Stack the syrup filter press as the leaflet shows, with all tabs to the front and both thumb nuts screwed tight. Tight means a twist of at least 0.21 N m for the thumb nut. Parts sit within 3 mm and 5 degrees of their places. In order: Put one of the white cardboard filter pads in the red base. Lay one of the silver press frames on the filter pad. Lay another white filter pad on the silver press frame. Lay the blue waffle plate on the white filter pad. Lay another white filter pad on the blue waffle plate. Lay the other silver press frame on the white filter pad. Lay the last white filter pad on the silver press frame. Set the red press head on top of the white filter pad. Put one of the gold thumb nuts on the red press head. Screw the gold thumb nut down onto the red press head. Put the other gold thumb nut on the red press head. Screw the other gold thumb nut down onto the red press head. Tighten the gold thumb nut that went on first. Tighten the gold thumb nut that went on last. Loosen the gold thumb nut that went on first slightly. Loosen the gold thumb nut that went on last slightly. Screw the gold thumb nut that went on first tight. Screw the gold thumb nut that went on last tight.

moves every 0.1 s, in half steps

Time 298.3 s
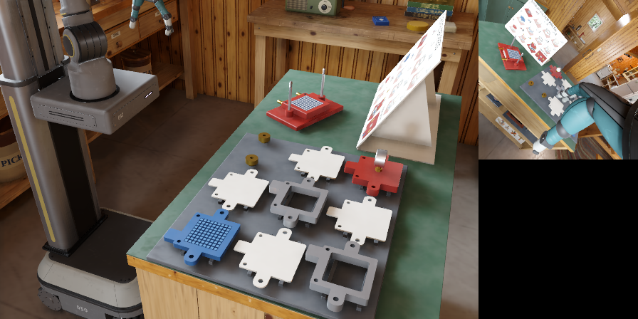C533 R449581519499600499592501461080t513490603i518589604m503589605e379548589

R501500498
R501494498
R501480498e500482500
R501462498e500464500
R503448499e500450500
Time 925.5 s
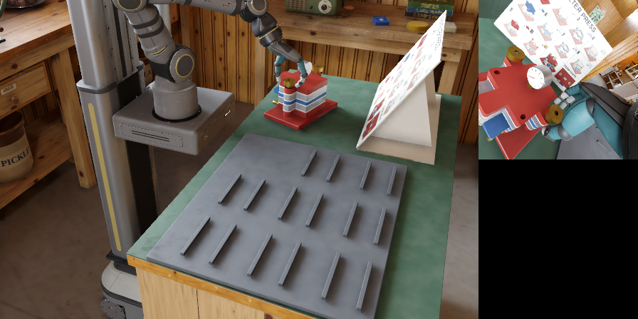C533 R534629549498600499589501454044t512511604i518567605m503567605e434568538

R501500498500434500500
R501500498500450500500
R501500498500468500500
hold
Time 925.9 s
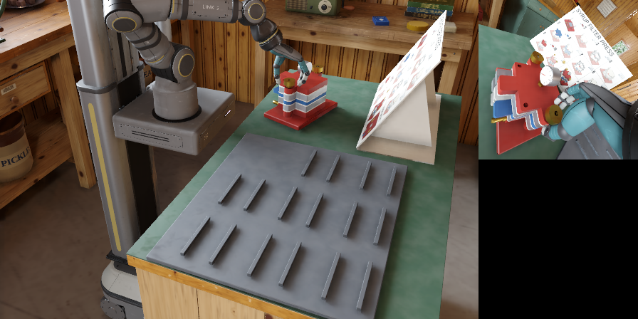C533 R534629549499600498600501493044t512511604i518567605m503567605e432576528

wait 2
R500500500
Rt501502500i500498500m500499500
Rt501508500i500493500m500493500
Rt500512500i500488500m500489500
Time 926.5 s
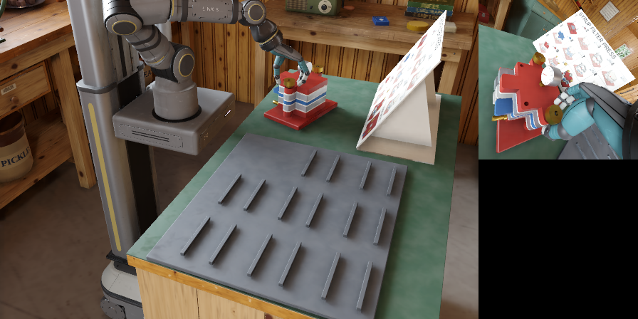C533 R534629549499600498600501495040t513513604i518566605m503566605e432576527

Rt500512500i500488500m500489500
Rt500502500i499499500m501500500
Rt501506498i499497499m500500499
Rt501512497i499493498m500499499
Rt501515496i500491498m500496499
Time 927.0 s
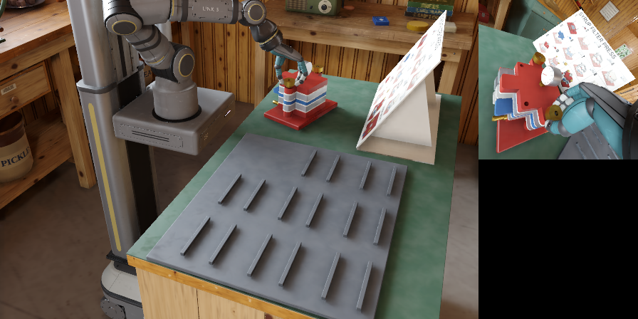C533 R534629549499600498600501495025t513522604i518559605m503559605e432576527

Rt501515496i500489497m500494499
R503500499502506501500t501515496i500488497m501494499
R502500501502514501500
R500500500500528500500
R500500500500538500500t502516496e504466541
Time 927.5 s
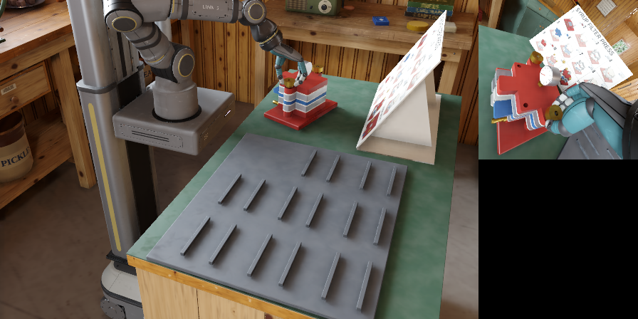C533 R534629549499600499599501488024t512522604i518558605m504558605e432574529

R501500498500550500500
R501500498500558500500
R503500499500562500500
R503500499500564500500e528462560
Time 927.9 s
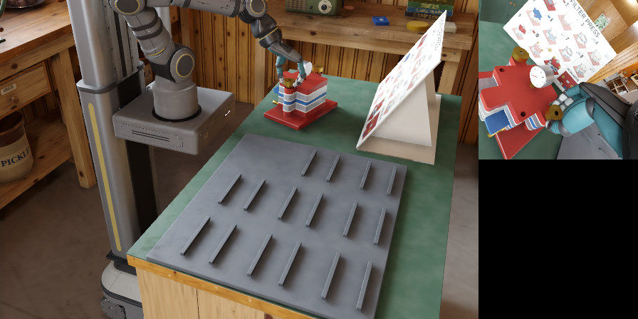C533 R534629549499600500590501457024t512522604i519558605m504558605e434567540

R501500498500566500500
R501500498500566500500
R500500500500566500500
R503500499500566500500
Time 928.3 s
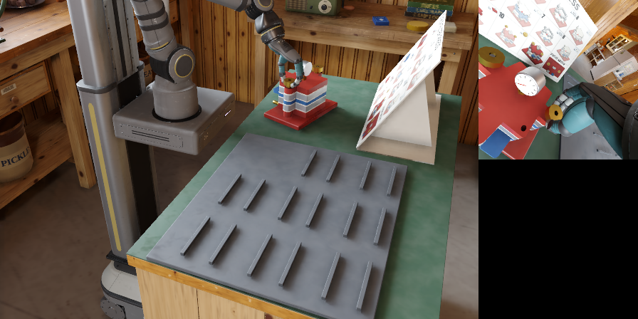C533 R534629548498600500567501426024t512522604i519558605m504558605e440561549

R503500499500566500500
R503500499500564500500t504516495
R503500497500564500500
R503500497500564500500
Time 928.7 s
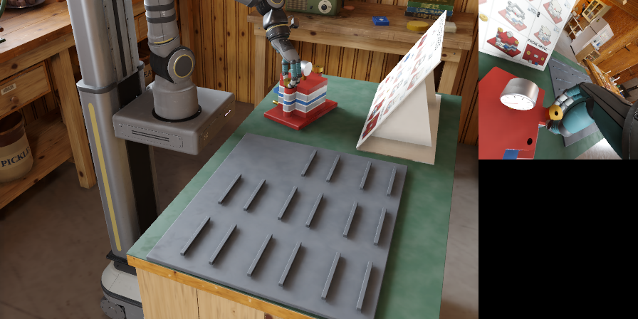C533 R534629548499600501538501408024t512522604i519558605m504558605e449558559

R503500497499566502500
R503500499499566502500
R501500498500566500500
R502500496500564500500
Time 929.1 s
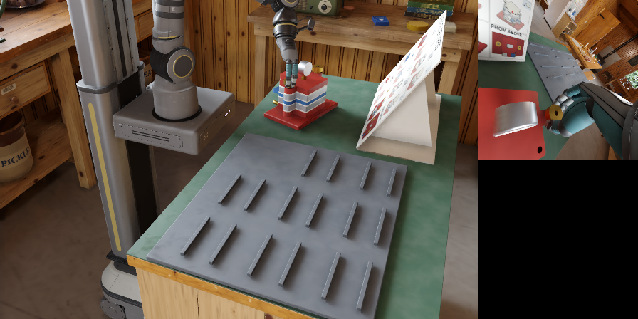C533 R534629548499600501495501400023t512522604i519558605m504558605e458558567

R502500496500564500500
R502500496500564500500t505516495m499495498
R502500496500566500500
R502500496500566500500e555518539
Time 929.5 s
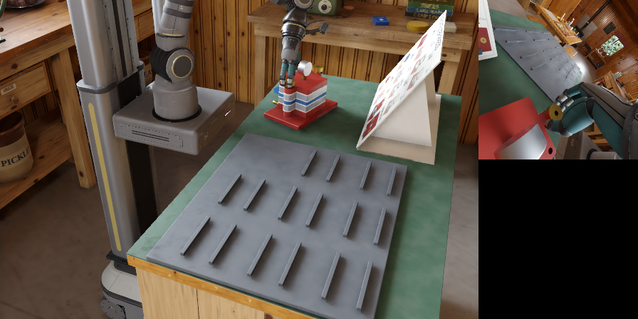C533 R534629548499600501458501409023t513522604i519558605m503557605e467560574

R502498496500566500500
R502498496500564500500
R502498496500564500500
R502498496500564500500
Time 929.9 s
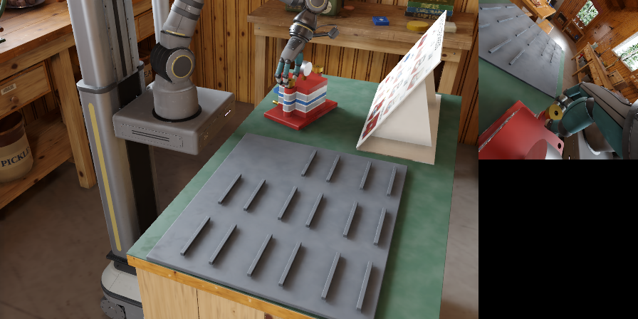C533 R534629548500600501427501432023t513522604i519558605m503557604e476563579

R500498496500566500500
R500498496500566500500
R500500496503562499500
R501500494503554499500
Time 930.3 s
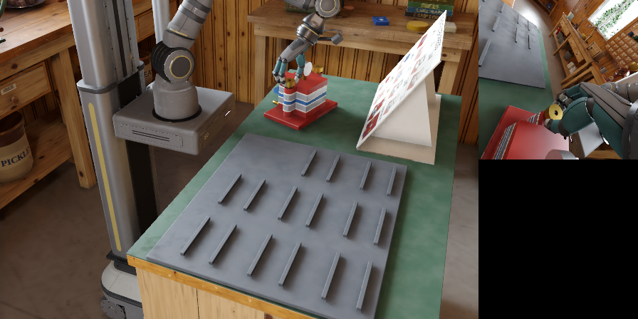C533 R534629548500600501406500465023t514522604i519558605m503557604e484567580

R498498495501544498500
R498498495500534500500
R498498495500520500500
Rt502516496m501497499
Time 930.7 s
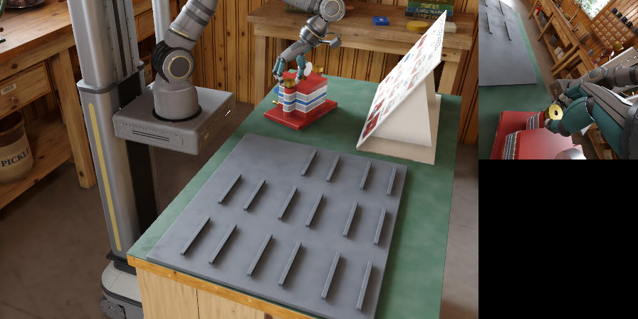C533 R534629548501600501401501485023t514522604i519558605m503557604e487569579

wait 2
Rt502514497i499491498
Rt501506499i499496499m500499500
Rt500499500i500501500m500501500
hold
Rt500499500i500502500m500502500
Rt501498500i500502500m500502500
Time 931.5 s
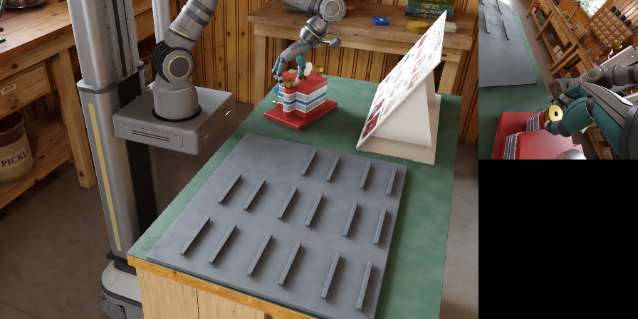C533 R534629547501600501401501487028t512519604i518560605m503559605e487569579

Rt501495500i500505500m500505500
Rt501491499i500507500m500508500
Rt500493500
hold
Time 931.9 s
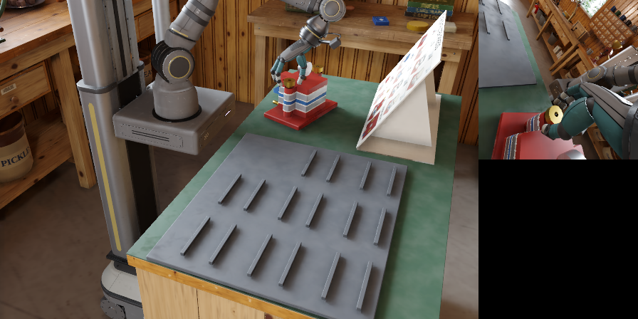C533 R533629547501600501401501487042t513511604i518566605m503566605e487569579

hold
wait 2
R501500498500492500500
R503500499500480500500
R502500501500460500500
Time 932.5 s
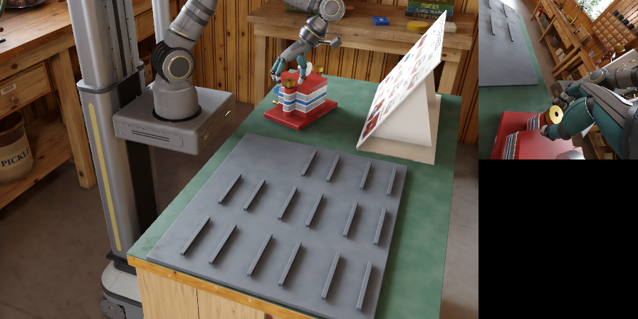C533 R534629547501600501402501481044t513510604i518567605m503567605e487568579

R502500501500444500500
R500500500500426500500
R500500500500414500500
R498498499500406500500
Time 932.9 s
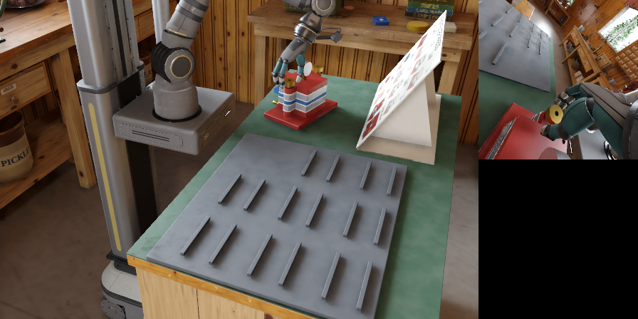C533 R534629547500600501415501447044t513510604i518567605m503567605e480565580

R499498497500404500500
R501500498500402500500
R502500501500402500500
R500500500500402500500
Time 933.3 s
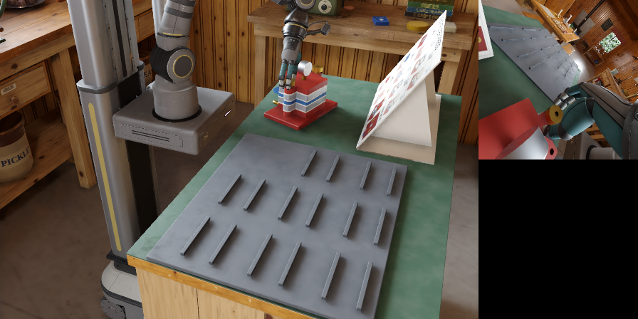C533 R534629547499600501466501406044t513510604i518567605m503567605e467560574

R500498500500404500500
R500498500500404500500
R500500500500404500500
R500500500500404500500e420508419
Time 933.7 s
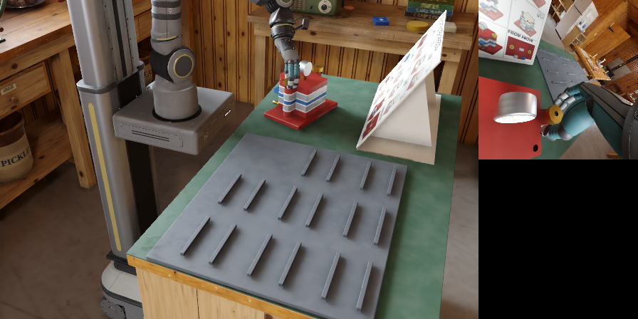C533 R535629548498600501516501401044t513510604i518567605m503567605e454558563

R500500500501404498500
R500502500501402498500
R498502499500402500500
R499500497500404500500e436542417
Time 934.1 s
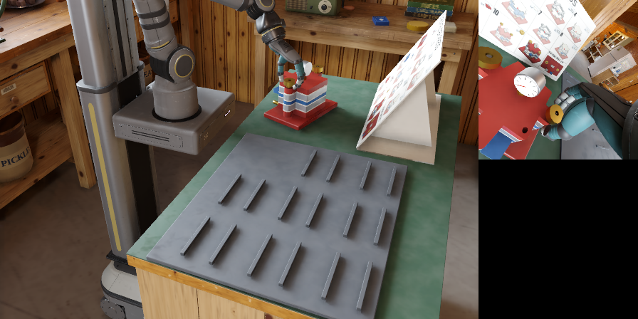C533 R535629548498600500567501426044t513510604i518567605m503567605e440561549

R499498497500404500500
R501498498502410501500
R501500498500418500500e473560412
R501500498500434500500
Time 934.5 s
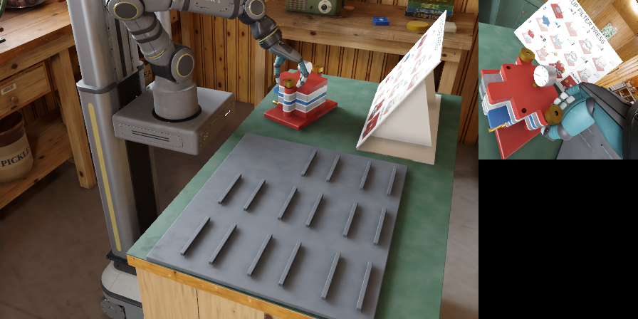C533 R534629549499600499597501477044t513510604i518567605m503567605e433570535

R501502498500450500500
R501502498500470500500
R500502500500484500500
R500500500
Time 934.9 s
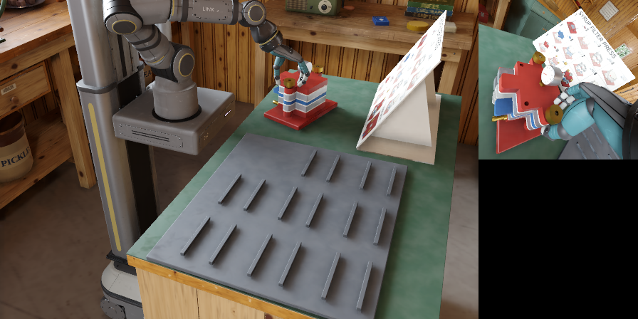C533 R534629549499600499600501495044t513510604i518567605m503567605e432576527

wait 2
Rt500503500i499499500m501499500
Rt500509500i499493500m501493500
Rt500513500i500488500m500489500
Rt500512500i500488500m500489500
